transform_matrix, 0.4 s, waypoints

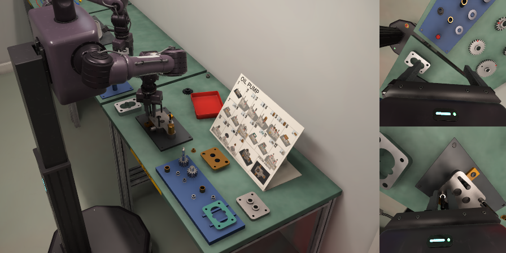R 365 68 33, 0 0 -100, 75 -66 0, 21. L 370 354 171, 0 0 -100, 81 58 0, 110. Base. Camera -247 -1406 1256, 37 68 -63, 87 -49 0
right matrix: 0.659 0.752 -0.003 0.365 0.752 -0.659 -0.004 0.068 -0.005 0.000 -1.000 0.033; gripper: 0.021
left matrix: -0.584 0.812 0.003 0.370 0.812 0.584 0.002 0.354 0.000 0.003 -1.000 0.171; gripper: 0.110
base: 0.000 0.000 0.000

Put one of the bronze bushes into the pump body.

right matrix: 0.653 0.758 -0.003 0.364 0.758 -0.653 -0.003 0.064 -0.004 -0.001 -1.000 0.086
left matrix: -0.584 0.812 0.004 0.370 0.812 0.584 0.002 0.354 0.000 0.004 -1.000 0.171
